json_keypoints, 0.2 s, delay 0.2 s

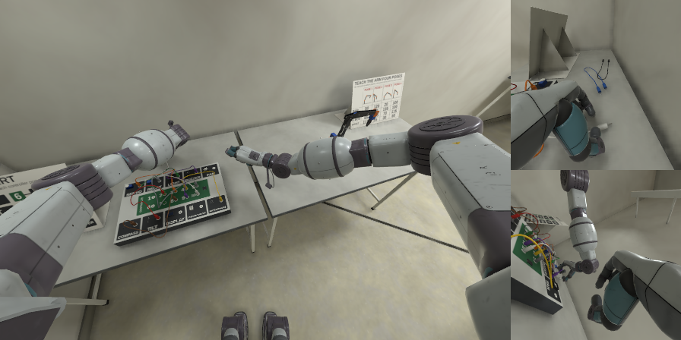R 697 103 152, 57 59 -57, -2 71 70, 6, tips 24 39 133, 26 77 135, 9 54 93. L 809 532 23, 37 25 -89, 56 -83 0, 14, tips 24 -34 133, 26 -82 135, 9 -55 93. Base. Head 0 51. Camera 133 0 740, 63 0 -78, 0 -100 0
{"right": {"points": [628.7, 32.7, 220.6, 697.6, 93.6, 142.4, 697.1, 112.2, 160.8], "thumb": [24.2, 39.1, 133.2], "index": [26.3, 77.1, 135.4], "middle": [8.8, 54.1, 92.6]}, "left": {"points": [764.7, 501.5, 130.5, 818.6, 517.9, 23.2, 799.8, 545.8, 23.3], "thumb": [23.7, -34.4, 132.9], "index": [25.7, -82.1, 135.1], "middle": [8.9, -54.7, 92.8]}, "base": [0.0, 0.0, 0.000], "head": [0.000, 0.888]}

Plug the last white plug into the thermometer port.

{"right": {"points": [629.3, 32.4, 221.7, 698.3, 93.4, 143.5, 697.7, 112.1, 162.1], "thumb": [24.1, 39.1, 133.2], "index": [26.3, 77.0, 135.5], "middle": [8.8, 54.0, 92.5]}, "left": {"points": [774.5, 506.6, 103.4, 829.4, 522.8, -3.6, 809.8, 551.8, -3.5], "thumb": [23.7, -33.4, 133.0], "index": [25.3, -82.9, 135.1], "middle": [8.9, -54.7, 92.4]}, "base": [0.1, 0.0, 0.000], "head": [-0.001, 0.885]}
